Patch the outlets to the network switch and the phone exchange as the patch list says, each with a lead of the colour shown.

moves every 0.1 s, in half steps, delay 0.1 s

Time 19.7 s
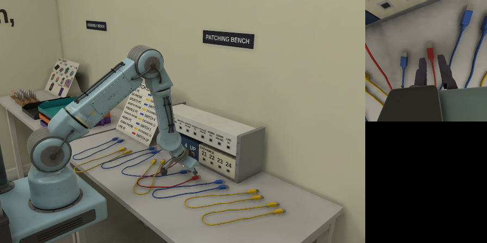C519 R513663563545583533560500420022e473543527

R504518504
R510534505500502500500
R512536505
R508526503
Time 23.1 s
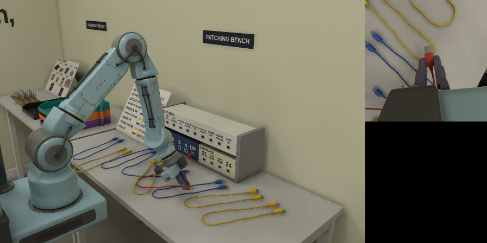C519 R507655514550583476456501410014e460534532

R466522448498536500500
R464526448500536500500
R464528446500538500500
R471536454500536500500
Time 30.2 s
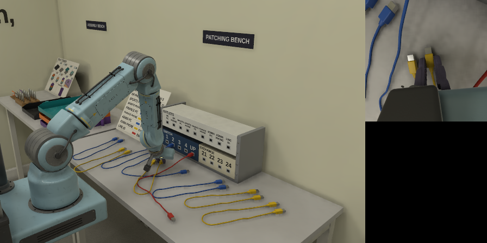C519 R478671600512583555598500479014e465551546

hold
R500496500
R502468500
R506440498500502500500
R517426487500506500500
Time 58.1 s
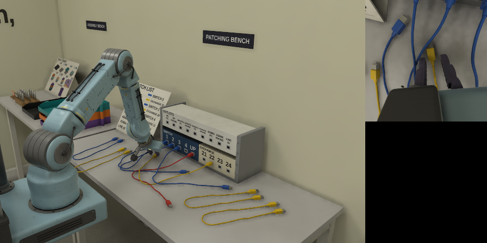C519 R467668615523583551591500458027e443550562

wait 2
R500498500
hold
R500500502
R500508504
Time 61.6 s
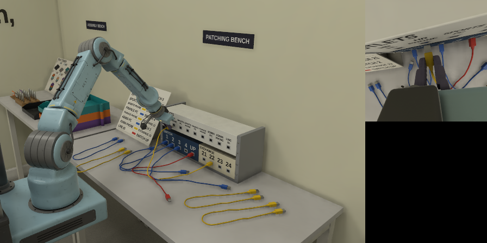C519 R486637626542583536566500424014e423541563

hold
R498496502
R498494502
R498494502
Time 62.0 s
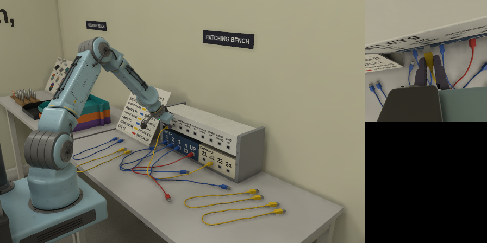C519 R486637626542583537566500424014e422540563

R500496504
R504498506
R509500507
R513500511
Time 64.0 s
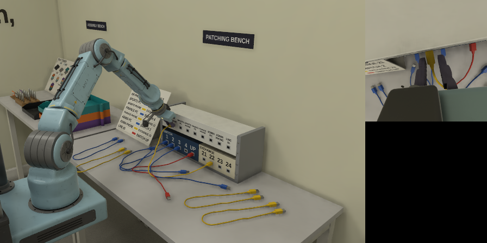C519 R488636629542583536566500424022e423542564

R490486501
R481468493500502500500
R472466494500510500500
R463482509500522500500
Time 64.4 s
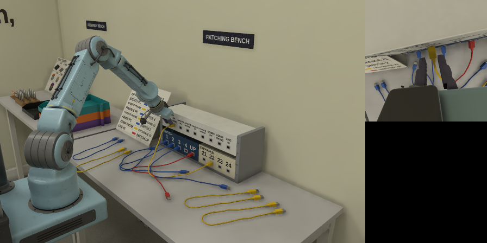C519 R484630628543583535563500422022e417539563

R455508521500530500500
R452530525500532500500
R450542528500534500500
R446544530500536500500
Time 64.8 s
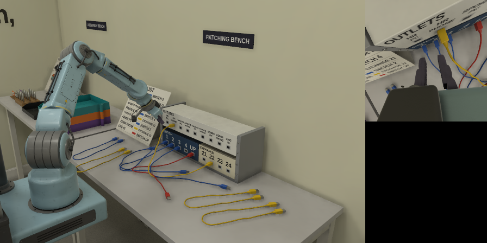C519 R474636633550583524543500410022e399550573

R450542526500534500500
R455546519500534500500
R463562517500528500500
R471580512500516500500
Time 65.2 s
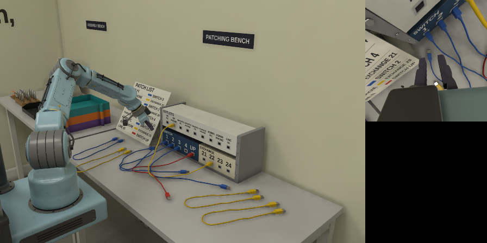C519 R464646638555583511519500402022e386568580

R480584507500508500500
R488572505500504500500
R494546502500504500500
R498520498
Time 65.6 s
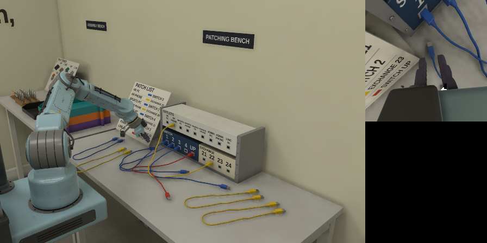C519 R461662640555583508514500401022e384580583

hold
R500500500
hold
R502508500500496500500
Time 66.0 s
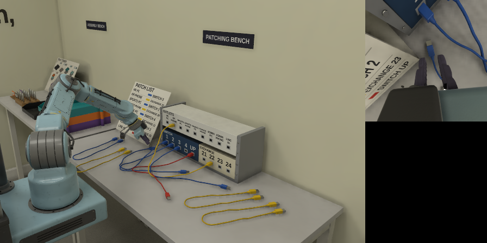C519 R461662639555583508514500401022e384580583

R506522500500490500500
R510532499500488500500
R510530499500492500500
R510520501500496498500
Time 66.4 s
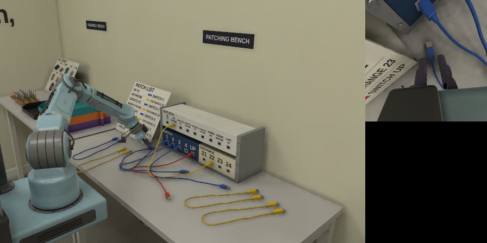C519 R462667639555583511520500402022e386581584

R508518501
R506516502
hold
hold
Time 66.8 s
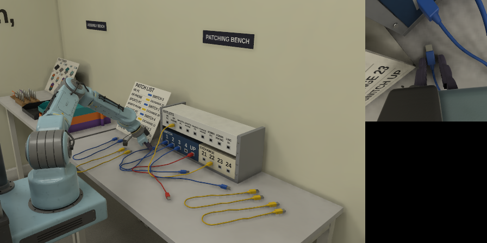C519 R464671640555583512521500402022e387584585

R500498500500500500486
hold
hold
hold
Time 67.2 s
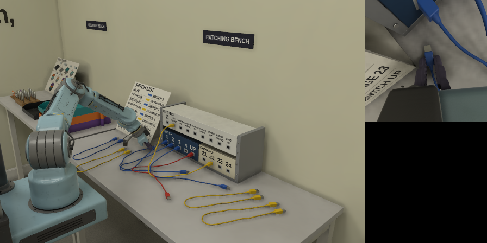C519 R464671640555583512521500402014e387584585

hold
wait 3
R500496500
R498472498
R498442494
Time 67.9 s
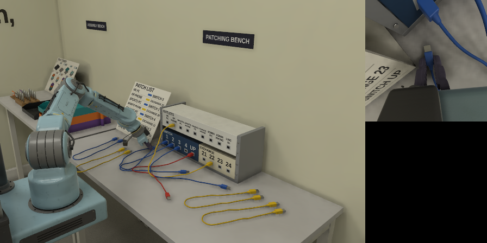C519 R464670640555583512521500402014e387582584

R497416490500498500500
R499402490
R505400490498498500500
R509404489498496500500
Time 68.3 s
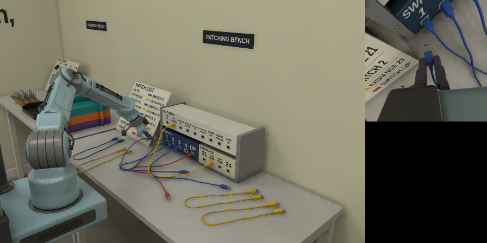C519 R463651638555583513522500403014e386567580

R515406487500494500500
R523420480500490500500
R540444467500480502500
R555468450500472502500
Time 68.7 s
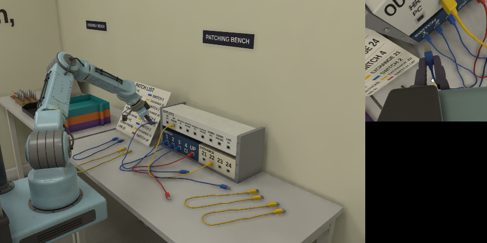C519 R467632634554583516530499405014e391551572

R560486444500468500500
R562494441500466500500
R562500439500468500500
R556506444500470500500
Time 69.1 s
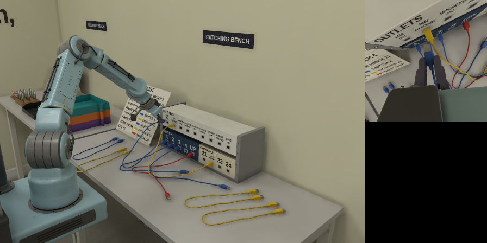C519 R481629621548583529552500415014e412536561

R545520463500476500500
R535536485502482500500
R528534504
R527518512500498500500
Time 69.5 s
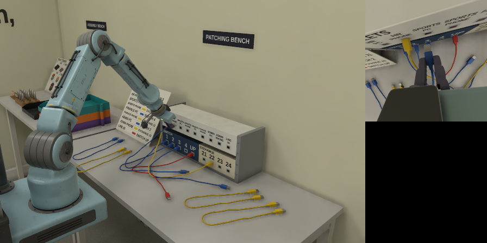C519 R491635615543583537565500424014e429535556

R517506511
R506502506
hold
hold
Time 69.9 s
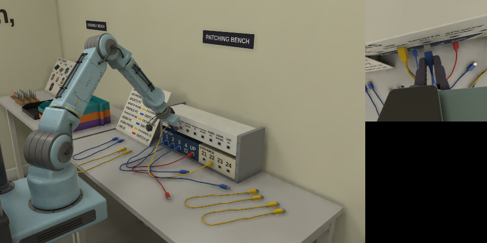C519 R494636617543583536566500425014e431537557

R502502502
R504502506
R509502509
R513500509
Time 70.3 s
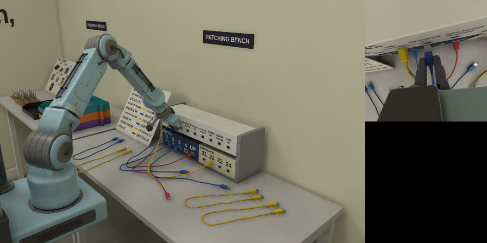C519 R494636618543583537566500425014e431538558

R515500513
R517500517
R515500517
R515500517502498500500
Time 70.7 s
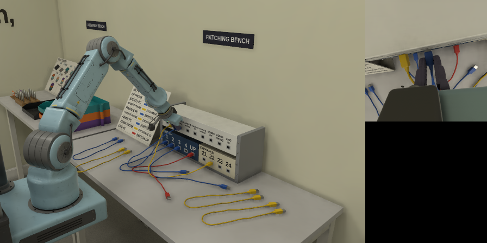C519 R497637620542583536565499424014e432540559

R513500513
R511500513
R507500510
R500498506
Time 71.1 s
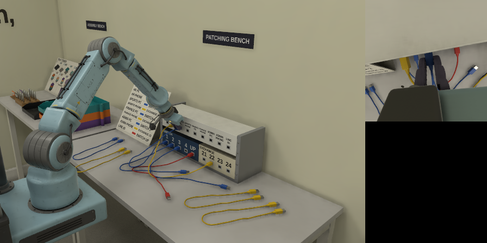C519 R497637620541584535565500424014e433540559

R500498504
hold
R500498504
hold
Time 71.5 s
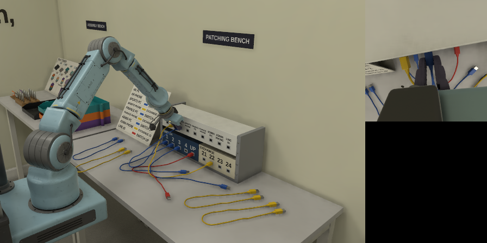C519 R497637620542583536566500425014e433539558

R500498504502500498514
R500498504502500498508
hold
hold
R498502500
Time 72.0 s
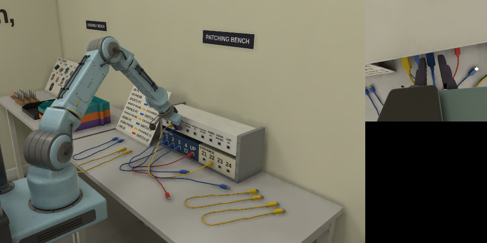C519 R497636620543583537566500425022e433539559

R496498502
R492494501
R489476493
R489462481498504502500
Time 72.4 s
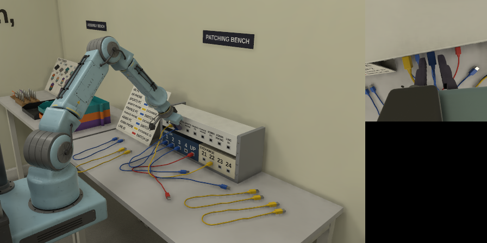C519 R496635620542583537566500425022e431538558

R498466470498516504500
R507488461498526504500
R513518451496530504500
R514540439496532506500
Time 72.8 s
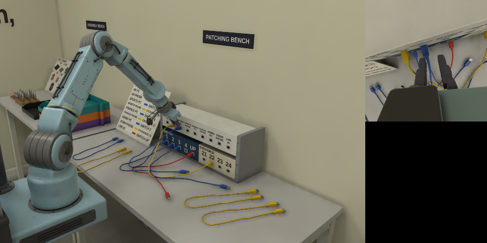C519 R496630613545584530555501416022e425535558

R512550437498532506500
R510550441498532506500
R510550443496534506500
R514548443496534506500
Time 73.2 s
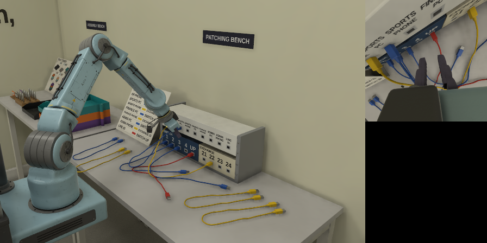C519 R498641600546587517532501405022e425540562

R512550441498532506500
R512550441498532506500
R512552443498532506500
R508556449498530506500
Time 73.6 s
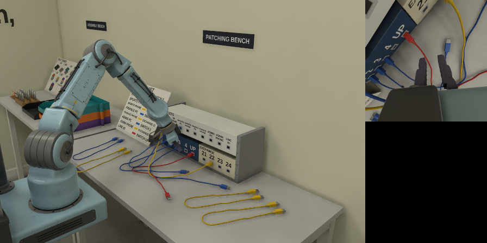C519 R501652587545589504507501400022e428546566

R505556462498524504500
R502548476498516502500
R499528488500508502500
R500508496
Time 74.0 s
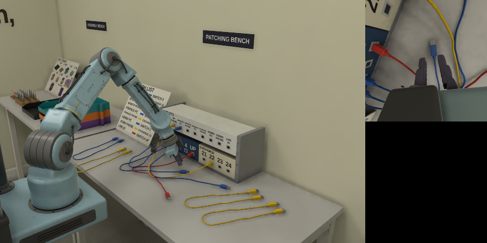C519 R502663579542590496491500400022e431553569

hold
hold
hold
hold
R508518499500504500500
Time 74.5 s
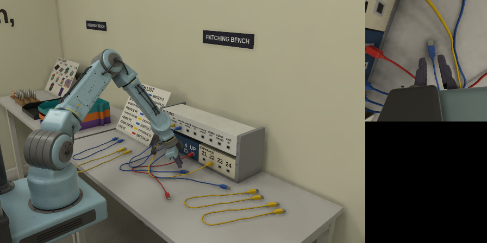C519 R502663579542591496491500400022e432553569

R514534497498506500500
R512538495498506500500
R506526496
R502514498
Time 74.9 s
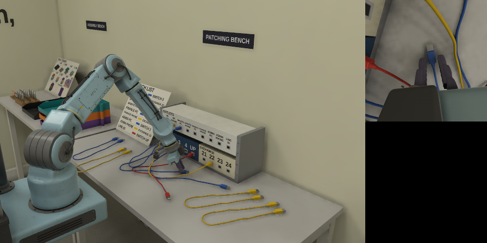C519 R504670578542591494487499401022e434559572

hold
hold
R500500500500500500486
hold
hold
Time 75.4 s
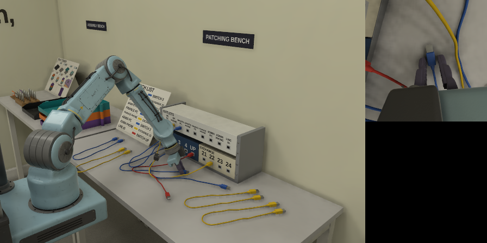C519 R504671578542591494487499401017e435559572

hold
hold
hold
R500496500
R498474500
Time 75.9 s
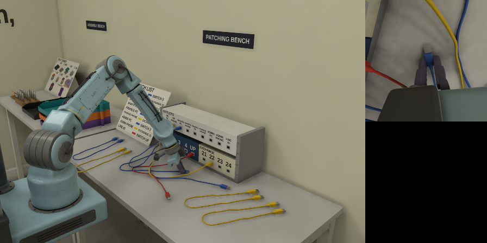C519 R504671578542591494487499401014e435559572

R498450500500498500500
R506442498500488500500
R516448497500480500500
R524456496500474500500
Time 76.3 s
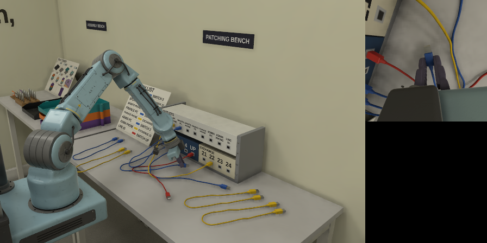C519 R505661578542591497493500400014e434550566

R526458496500468500500
R528460494500466500500
R528462494502466500500
R528462496502466500500
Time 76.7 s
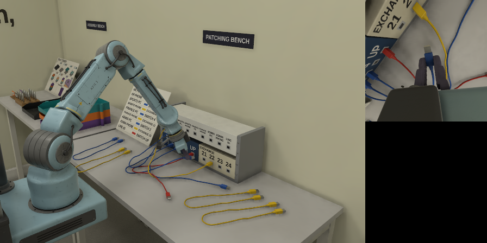C519 R510653577542591505514499401014e441542557

R526460496500466502500
R526460498500464502500
R526458498500464500500
R526460498500466500500
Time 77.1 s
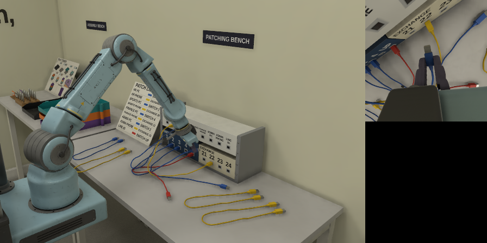C519 R517643576538591518543500410014e452533539

R524462500500468500500
R526472502502472500500
R527484508502478500500
R527498514500488500500
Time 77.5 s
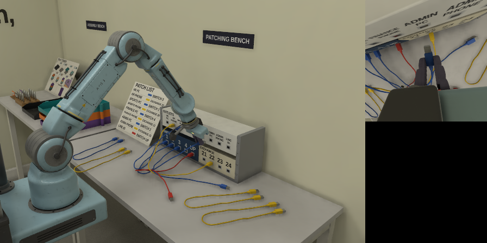C519 R522636576534591526561500421014e458531530

R523506516e513516513
R513506513e505512514
R504502504500500500500e500504506
hold
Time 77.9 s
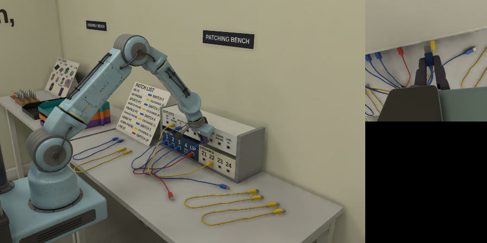C519 R526636579532591527565500424014e462534530

hold
hold
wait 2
R502502502
R506502504
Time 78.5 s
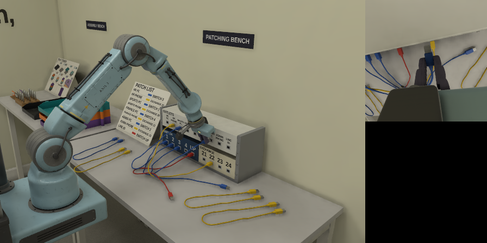C519 R526636579532591527565500424014e462534531

R509502507
R511500507
R515498511
R517498515
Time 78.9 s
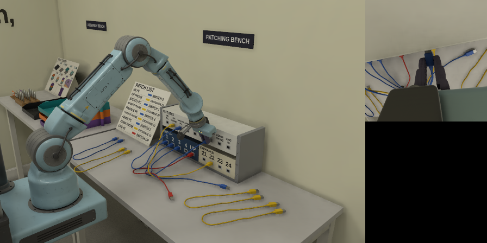C519 R528636581532591527565500424014e463536532

R517500513
R517500513
hold
hold
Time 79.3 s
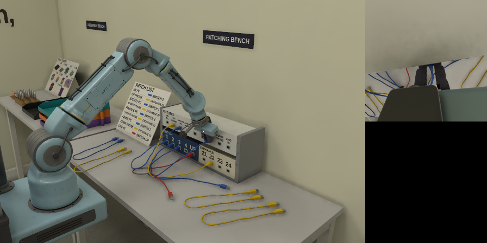C519 R530636582531591527565500424014e464537533

R504500504
R500500500
R498500500
hold
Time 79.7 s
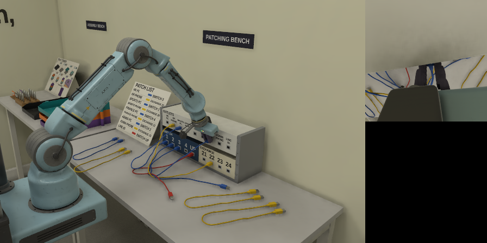C519 R530637582532591527565500424014e463537532

hold
R498500500500500500515
R498500500500500500508
hold
hold
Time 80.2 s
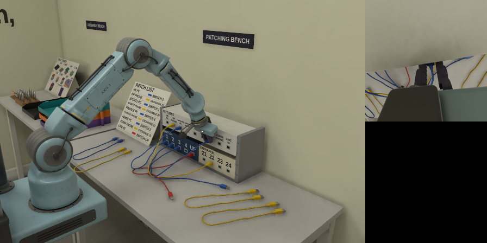C519 R530637582532591527565500424022e463537532

hold
R498496500
R496484498500500500509
R493466492500502500500
R499462482500510500500
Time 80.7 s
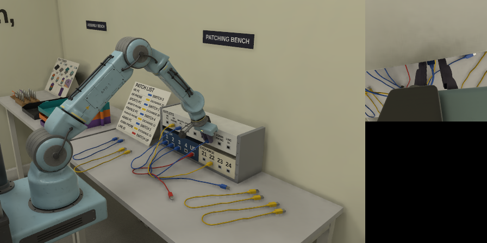C519 R529634582532591527565500424029e461534531

R508476471500522500500
R517494463500530500500
R520512448500532500500
R524520444500534500500
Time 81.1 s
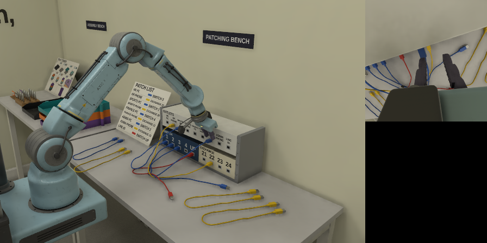C519 R531630575536591522551500414031e458532532

R524522448500534500500
R523522450500534500500
R521520450500534500500
R521522452498534500500
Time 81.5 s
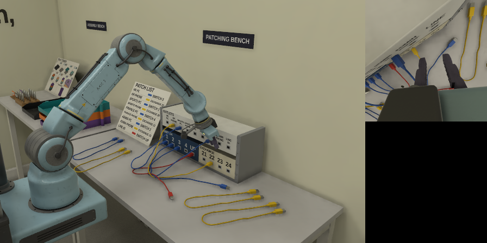C519 R537635563541591512527500404031e459535536

R519526459498534500500
R517534463500532500500
R514542467500526500500
R510558473500518500500
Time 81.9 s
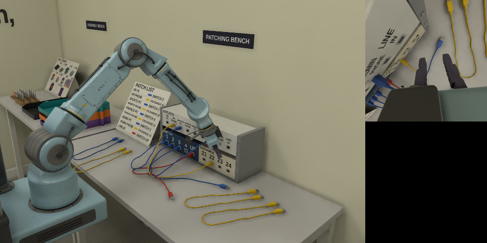C519 R540642554542591501502500400031e461541541

R503582482500512500500
R497586486500508500500
R497570490500506500500
R497544490
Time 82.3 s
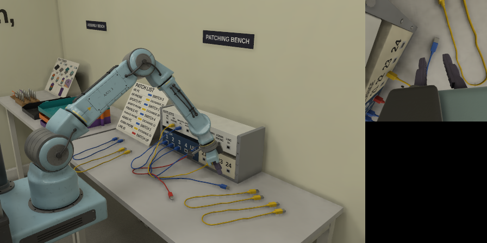C519 R541656550542591498494500400031e466549544

R500520496
hold
hold
hold
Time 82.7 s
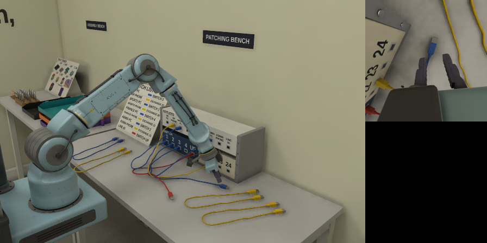C519 R541662549542591497493500400031e468553544

R512512501500504498500
R524526502500508498500
R522532502
R512528499
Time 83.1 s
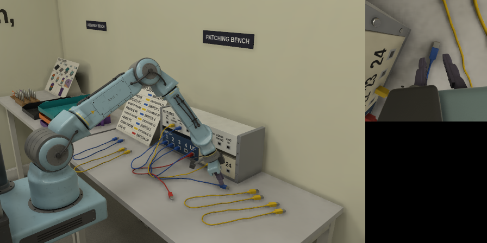C519 R545667549542590495489500401031e470559546

R506524500
R506520502500500500488
R504510498
R502504494
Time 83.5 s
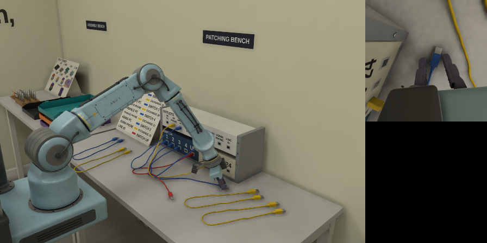C519 R546671549542590495489500401024e473562546

R500500494
hold
hold
R500500500500500500490
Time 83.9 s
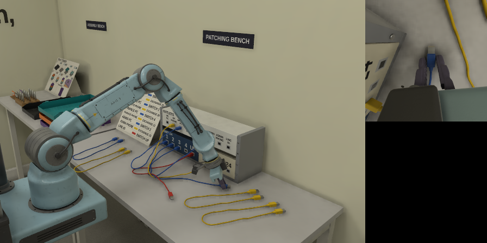C519 R546671548542590495489500401019e473562546

hold
hold
hold
hold
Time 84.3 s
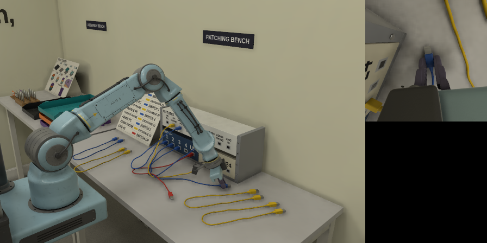C519 R546671548542590495489500401014e473562546

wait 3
R500494500
R498466496
R496434494
R494410500500498500500
